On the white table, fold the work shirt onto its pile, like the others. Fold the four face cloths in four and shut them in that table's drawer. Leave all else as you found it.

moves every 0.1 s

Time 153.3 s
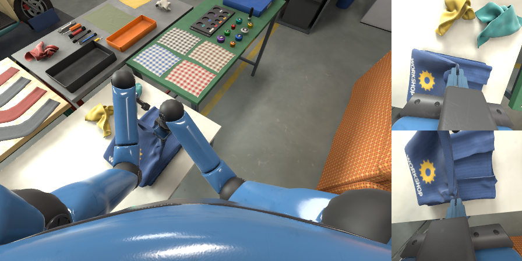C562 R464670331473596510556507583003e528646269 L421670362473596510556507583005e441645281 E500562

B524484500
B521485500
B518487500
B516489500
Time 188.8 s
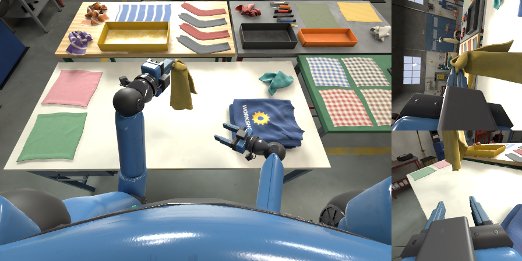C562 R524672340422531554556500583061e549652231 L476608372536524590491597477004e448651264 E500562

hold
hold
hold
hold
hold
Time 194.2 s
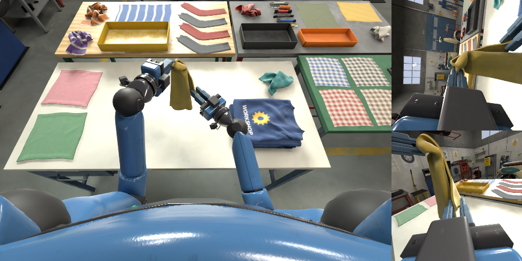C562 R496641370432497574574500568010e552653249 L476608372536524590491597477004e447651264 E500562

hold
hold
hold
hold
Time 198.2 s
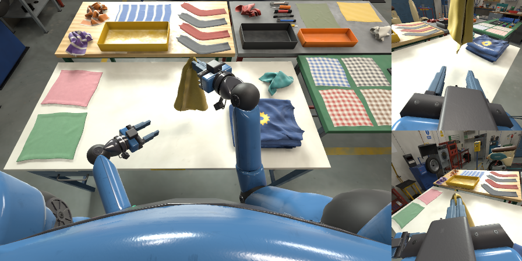C562 R497608370443523579581500558003e546650268 L454669342570531565565510425050e451652233 E500562

L500510496491501493500
R500499500500501500500 L500507498494501495500
R500500500
hold
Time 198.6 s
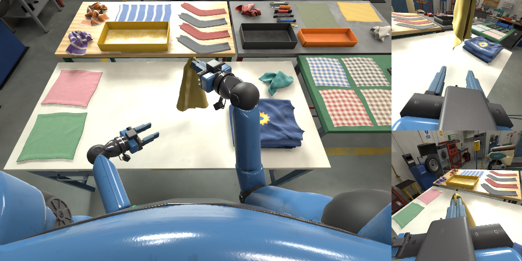C562 R497608370444524579581500558003e546650269 L454671341572531562565500424050e450653235 E500562

L501500499
hold
L500500500
hold
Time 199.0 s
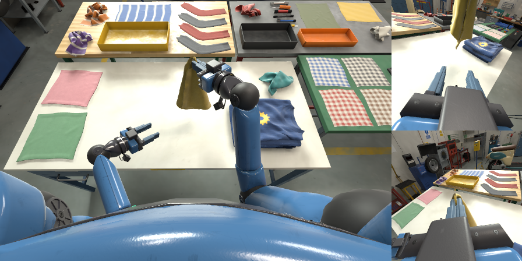C562 R497608370444524579582500558003e546650269 L454671341572531562565501424050e450652235 E500562

hold
L499500500
hold
hold
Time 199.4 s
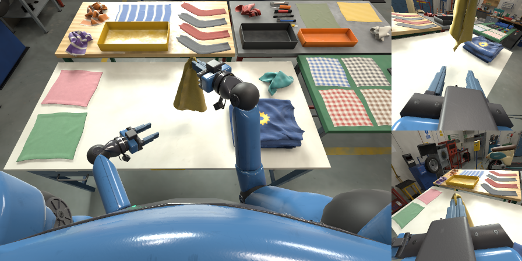C562 R497608370444524579581500558003e546650269 L453671341572531562565501424050e450653235 E500562

hold
hold
hold
hold
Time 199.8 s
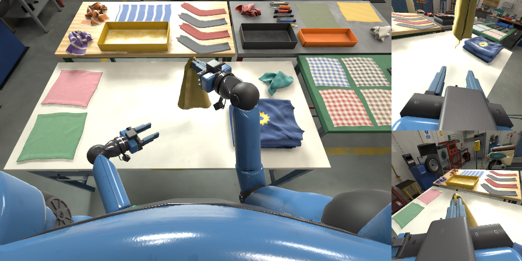C562 R497608370444524579582500558003e546650269 L453671341572531562565501424050e450653235 E500562

hold
hold
hold
hold
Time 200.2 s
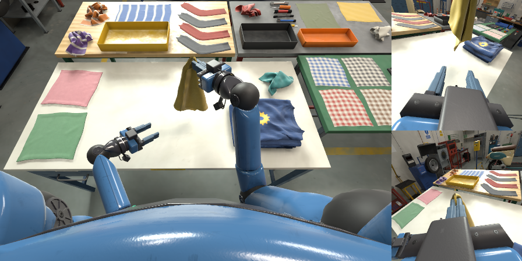C562 R497608370444524579581500558003e546650269 L453671341572531562565501424050e450653235 E500562

hold
hold
hold
hold
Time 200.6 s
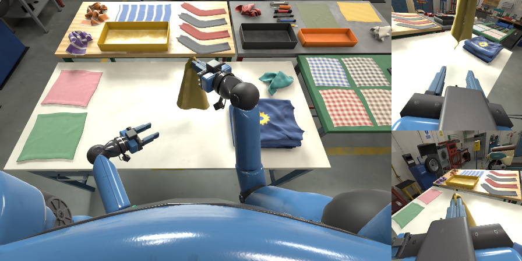C562 R497608370444524579582500558003e546650269 L453671341572531562565501424050e450653235 E500562

hold
hold
hold
hold
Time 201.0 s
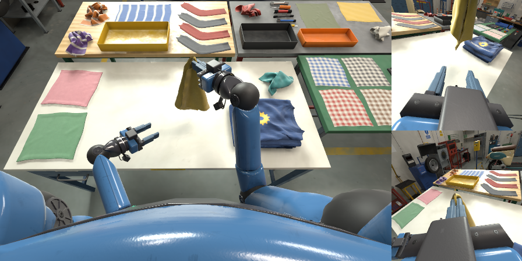C562 R497608370444524579582500558003e546650269 L453671341572531562565501424050e450653235 E500562

hold
hold
hold
hold
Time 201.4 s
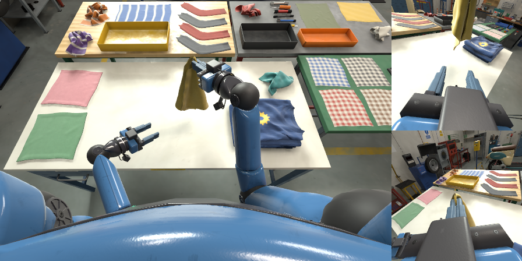C562 R497608370444524579581500558003e546650269 L453671341572531562565501424050e450653235 E500562

hold
hold
hold
hold
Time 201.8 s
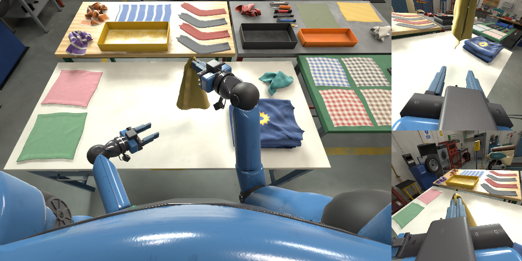C562 R497608370444524579582500558003e546650269 L453671341572531562565501424050e450653235 E500562

hold
hold
hold
hold
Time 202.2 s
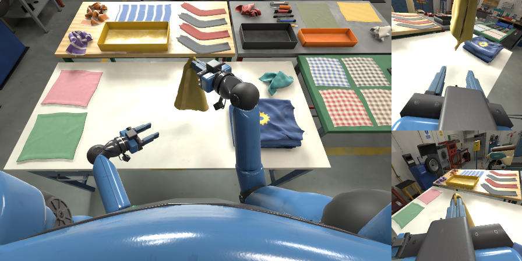C562 R497608370444524579581500558003e546650269 L453671341572531562565501424050e450653235 E500562

hold
hold
hold
hold
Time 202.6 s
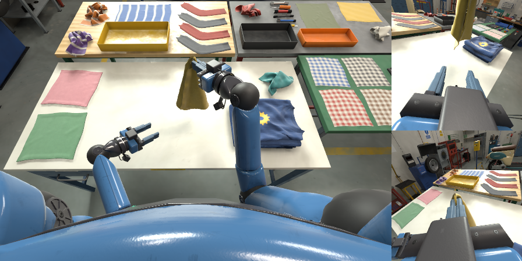C562 R497608370444524579582500558003e546650269 L453671341572531562565501424050e450653235 E500562

hold
hold
hold
hold
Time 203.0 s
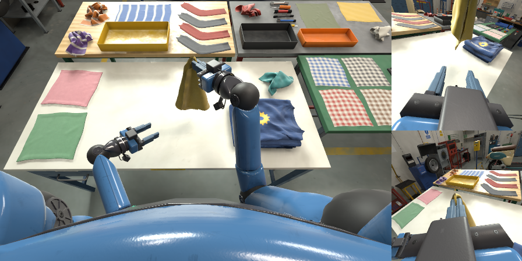C562 R497608370444524579582500558003e546650269 L453671341572531562565501424050e450653235 E500562

hold
hold
hold
hold
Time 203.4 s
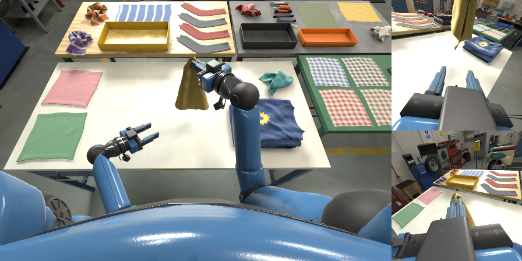C562 R497608370444524579581500558003e546650269 L453671341572531562565501424050e450653235 E500562

hold
hold
hold
hold
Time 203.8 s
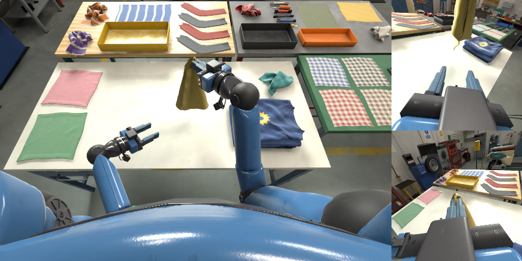C562 R497608370444524579582500558003e546650269 L453671341572531562565501424050e450653235 E500562

hold
hold
hold
hold
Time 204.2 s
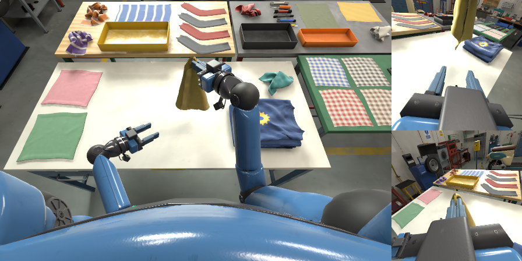C562 R497608370444524579582500558003e546650269 L453671341572531562565501424050e450653235 E500562

hold
hold
hold
hold
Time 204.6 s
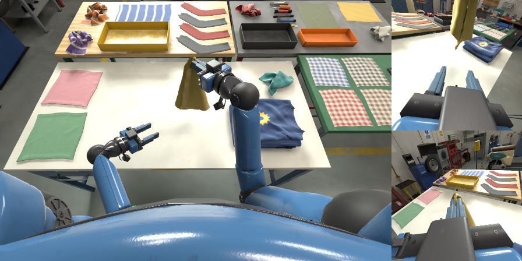C562 R497608370444524579582500558003e546650269 L453671341572531562565501424050e450653235 E500562

hold
hold
hold
hold
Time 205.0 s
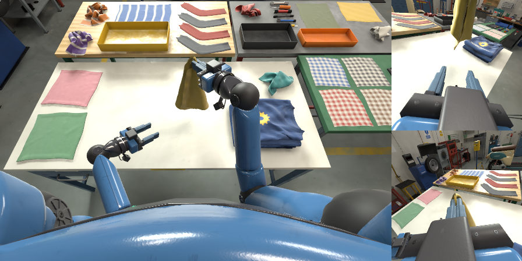C562 R497608370444524579582500558003e546650269 L453671341572531562565501424050e450653235 E500562

hold
hold
hold
hold
hold
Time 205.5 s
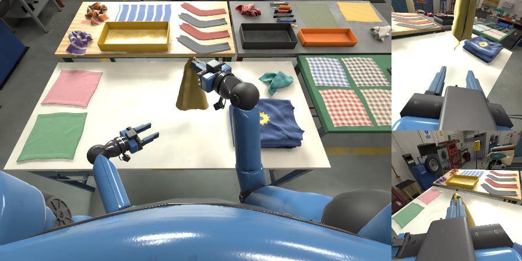C562 R497608370444524579582500558003e546650269 L453671341572531562565501424050e450653235 E500562

hold
hold
hold
hold
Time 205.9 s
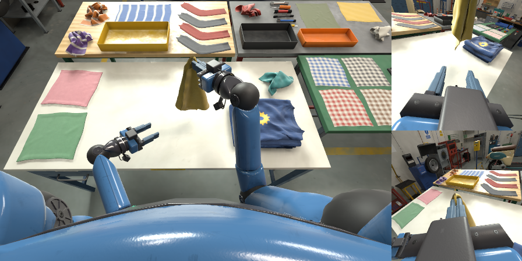C562 R497608370444524579582500558003e546650269 L453671341572531562565501424050e450653235 E500562

hold
hold
hold
hold
